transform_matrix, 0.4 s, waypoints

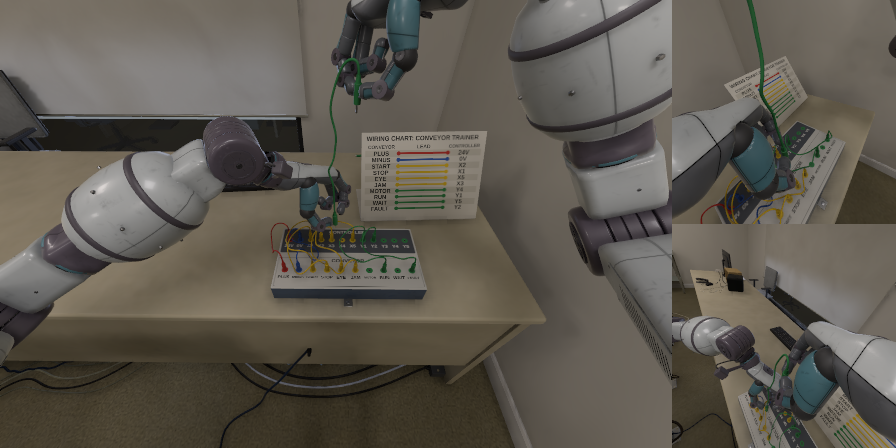R 611 -32 504, -19 29 -94, 76 64 5, 0, tips 24 43 133, 27 69 135, 9 56 78. L 622 2 245, -19 -34 -92, -82 58 -5, 12, tips 24 -36 133, 26 -81 135, 9 -54 93. Base. Head 0 45. Camera 225 0 629, 71 0 -71, 0 -100 0
right matrix: -0.617 0.764 -0.190 0.611 0.707 0.644 0.293 -0.032 0.346 0.046 -0.937 0.504; gripper: 0.000; thumb: 0.024 0.043 0.133; index: 0.027 0.069 0.135; middle: 0.009 0.056 0.078
left matrix: -0.548 -0.816 -0.186 0.622 -0.742 0.576 -0.342 0.002 0.386 -0.049 -0.921 0.245; gripper: 0.012; thumb: 0.024 -0.036 0.133; index: 0.026 -0.081 0.135; middle: 0.009 -0.054 0.093
base: 0.000 0.000 0.000
head: -0.001 0.787

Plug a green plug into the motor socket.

right matrix: -0.617 0.764 -0.190 0.611 0.707 0.644 0.293 -0.031 0.346 0.047 -0.937 0.504; thumb: 0.026 0.055 0.128; index: 0.029 0.057 0.129; middle: 0.009 0.056 0.079
left matrix: -0.549 -0.815 -0.188 0.621 -0.741 0.578 -0.342 0.000 0.387 -0.048 -0.921 0.245; gripper: 0.007; thumb: 0.024 -0.040 0.133; index: 0.026 -0.077 0.135; middle: 0.008 -0.054 0.093
